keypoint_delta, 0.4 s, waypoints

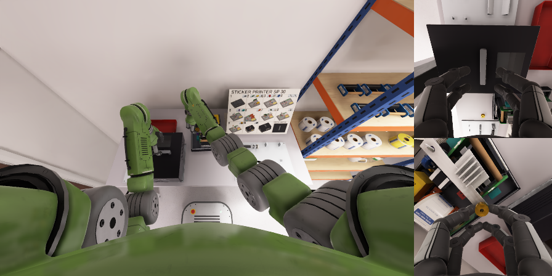R -75 711 478, 0 100 -1, -56 -1 -83, 19, tips 19 -19 147, 18 16 147, -18 5 146, -18 -6 146. L -253 636 313, 0 100 0, 0 0 100, 46, tips 18 31 147, 18 -31 146, -18 -31 147, -18 31 146. Base. Head 0 60. Camera 824, 0 87 50, 100 0 0

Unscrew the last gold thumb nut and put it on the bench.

R496500495487499491517500509t500509497i501488496m500490496r500511495 L500500500500500504500500495t500500500i500499500m500499500r500500500 B500500500
